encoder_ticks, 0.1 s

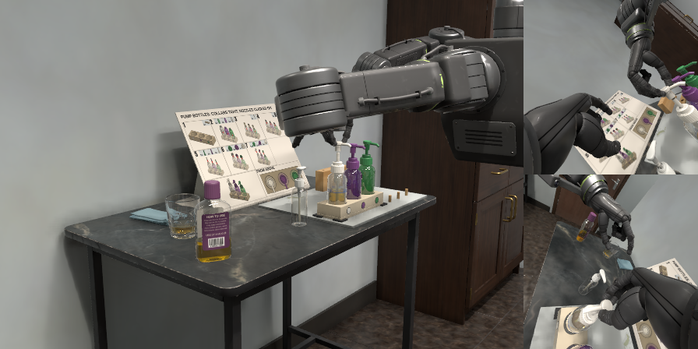R joints 108 33 -106 119 78 -47 41, 442 13 203, -4 0 -100, 60 80 -2, 14, tips 13 25 104, 20 51 106, 5 52 105, -8 34 48, -18 34 43. L joints 76 77 -90 134 9 -16 71, 475 141 222, 48 -43 -77, -57 52 -64, 25, tips 6 -21 104, 17 -79 105, 5 -37 53, -9 -36 47, -18 -35 42. Torso joints 653. Base. Camera -310 1153 397, 65 -73 -20, -75 -66 -1
3276,2421,841,3399,2941,1514,2517,14,13,25,104,20,51,106,5,52,105,-8,34,48,-18,34,43,2913,2926,1026,3574,2154,1862,2861,25,6,-21,104,17,-79,105,5,-37,53,-9,-36,47,-18,-35,42,653,0,0,2048

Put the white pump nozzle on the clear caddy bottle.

3273,2420,834,3415,2887,1507,2580,0,15,40,100,18,41,103,5,45,103,-8,34,47,-18,34,43,2912,2926,1026,3574,2154,1862,2862,25,6,-21,104,17,-78,105,5,-37,53,-9,-35,47,-18,-35,42,653,0,0,2048
